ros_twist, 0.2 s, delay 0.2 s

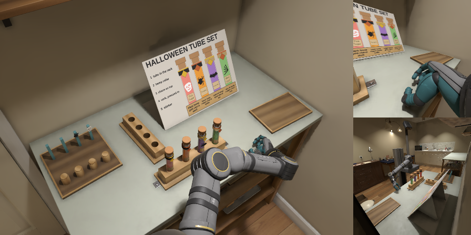R 335 -506 20, 66 22 -72, 44 -89 13, 14, tips 14 20 90, 14 58 91, 5 36 62. Base. Camera -68 138 960, 55 -39 -74, -57 -82 0

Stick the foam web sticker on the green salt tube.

twist: {linear: {x: 0.005, y: -0.004, z: 0.013}, angular: {x: -0.52, y: 0.39, z: 0.26}}
gripper: {position: 0.015}
thumb: {thumb_x: 0.000, thumb_y: 0.000, thumb_z: 0.000}
index: {index_x: 0.000, index_y: 0.000, index_z: 0.000}
middle: {middle_x: 0.000, middle_y: 0.000, middle_z: 0.000}
cmd_vel: {linear: {x: 0.000, y: 0.000}, angular: {z: 0.00}}
